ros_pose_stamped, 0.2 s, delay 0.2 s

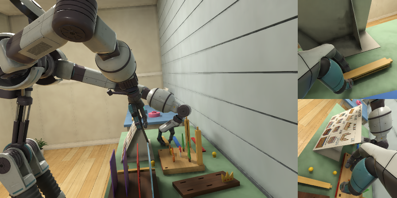R 544 -64 994, 13 -19 -97, 25 96 -15, 48, tips 22 24 154, 30 92 155, 5 92 155. L 703 317 786, -4 27 -96, 99 13 0, 19, tips 22 -37 152, 30 -76 154, 6 -77 154. Base. Camera 555 -1224 1252, 4 99 -11, 100 -5 -9
right_pose: {position: {x: 0.5441, y: -0.0641, z: 0.9940}, orientation: {x: 0.120, y: 0.986, z: -0.087, w: 0.078}}
right_gripper: {position: 0.0479}
right_thumb: {thumb_x: 0.0216, thumb_y: 0.0237, thumb_z: 0.1535}
right_index: {index_x: 0.0296, index_y: 0.0920, index_z: 0.1548}
right_middle: {middle_x: 0.0054, middle_y: 0.0919, middle_z: 0.1549}
left_pose: {position: {x: 0.7029, y: 0.3171, z: 0.7857}, orientation: {x: -0.653, y: -0.744, z: -0.092, w: 0.104}}
left_gripper: {position: 0.0192}
left_thumb: {thumb_x: 0.0217, thumb_y: -0.0372, thumb_z: 0.1523}
left_index: {index_x: 0.0299, index_y: -0.0765, index_z: 0.1541}
left_middle: {middle_x: 0.0057, middle_y: -0.0770, middle_z: 0.1539}
base: {forward: 0.0000, left: 0.0000, turn_left: 0.000}

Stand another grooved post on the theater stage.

right_pose: {position: {x: 0.5440, y: -0.0642, z: 0.9942}, orientation: {x: 0.120, y: 0.986, z: -0.087, w: 0.078}}
right_gripper: {position: 0.0483}
right_thumb: {thumb_x: 0.0217, thumb_y: 0.0235, thumb_z: 0.1536}
left_pose: {position: {x: 0.7028, y: 0.3169, z: 0.7860}, orientation: {x: -0.653, y: -0.744, z: -0.092, w: 0.104}}
left_gripper: {position: 0.0042}
left_thumb: {thumb_x: 0.0226, thumb_y: -0.0529, thumb_z: 0.1479}
left_index: {index_x: 0.0299, index_y: -0.0654, index_z: 0.1511}
left_middle: {middle_x: 0.0059, middle_y: -0.0717, middle_z: 0.1521}
base: {forward: -0.0001, left: -0.0001, turn_left: 0.000}
